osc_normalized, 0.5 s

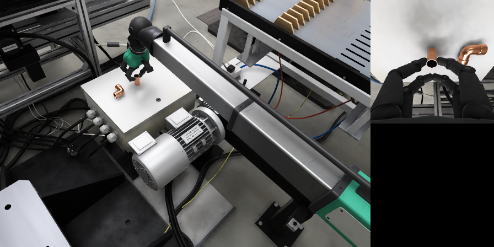R 1135 -39 46, 26 0 -96, 0 100 0, 15, tips 18 -16 145, 18 15 144, -18 5 141, -18 -5 141. Camera 473 386 759, 39 -46 -80, -68 -73 9

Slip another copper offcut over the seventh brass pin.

[-0.002, 0.000, 0.206, 0.000, -0.006, 0.000, 0.99, 0.000, -0.053, 0.030, 0.000, 0.075, 0.043, 0.000, 0.076, 0.040, 0.000, -0.073, 0.040]
